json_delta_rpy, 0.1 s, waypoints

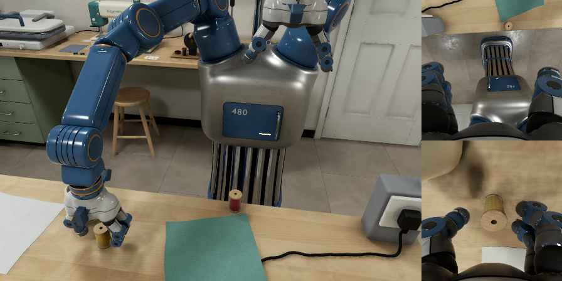R 631 -300 47, 0 0 -100, 0 100 0, 57, tips 0 -40 116, 15 39 117, -15 39 117. L 445 52 384, 0 0 -100, 0 -100 0, 115, tips 0 72 116, 15 -71 117, -15 -71 117. Camera 1030 -7 569, -82 -12 -55, -15 99 1

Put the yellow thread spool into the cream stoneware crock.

{"right": {"position": {"x": -0.5, "y": 0.0, "z": 0.5}, "grip": 0.42, "thumb": {"thumb_x": 0.0, "thumb_y": 5.0, "thumb_z": 0.0}, "index": {"index_x": 0.0, "index_y": -5.0, "index_z": 0.0}, "middle": {"middle_x": 0.0, "middle_y": -5.0, "middle_z": 0.0}}, "left": {"position": {"x": -0.6, "y": 0.0, "z": 0.4}}}
